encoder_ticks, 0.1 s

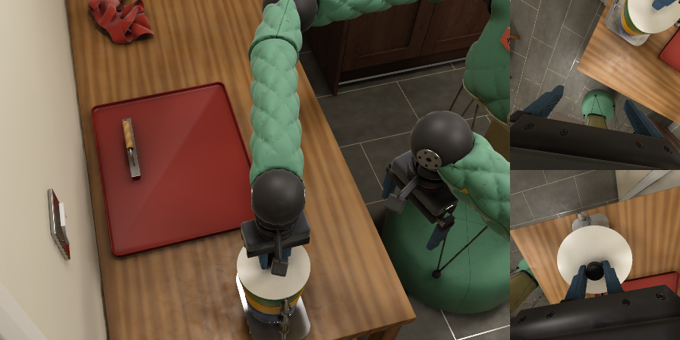R joints 97 9 -90 67 -85 93 -15, 909 120 184, 1 0 -100, 96 -27 1, 29. L joints 85 46 -61 112 96 -115 66, 694 217 287, 0 0 -100, 0 -100 0, 110. Torso joints 593. Camera 1200 533 1153, -31 -50 -81, -86 52 0
3148,2150,1026,2816,1080,3107,1872,29,3014,2575,1359,3323,3143,738,2800,110,593

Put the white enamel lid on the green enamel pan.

3148,2149,1025,2817,1080,3107,1873,44,3015,2575,1360,3323,3144,737,2801,110,593
